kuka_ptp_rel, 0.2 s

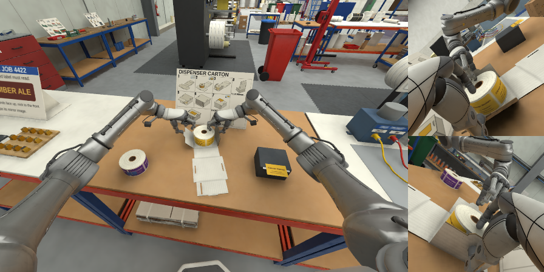R joints 49 35 -30 74 106 -72 -63, 704 -115 911, 1 42 -91, 2 91 42, 20, tips 15 25 123, 17 77 124, 7 47 80, -11 43 71. L joints 55 29 -35 75 102 -68 -57, 702 20 930, 0 -40 -92, 2 92 -40, 26, tips 14 -19 123, 17 -76 124, 7 -47 80, -11 -44 71. Torso joints 726. Base. Camera 135 -7 1429, 72 -7 -69, -9 -100 0

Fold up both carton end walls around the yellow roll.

R: GRIP(18.9)
R: SET_index({index_x 0.1, index_y -0.6, index_z -1.2})
L: GRIP(10.6)
L: SET_thumb({thumb_x 1.2, thumb_y -3.0, thumb_z -0.5})
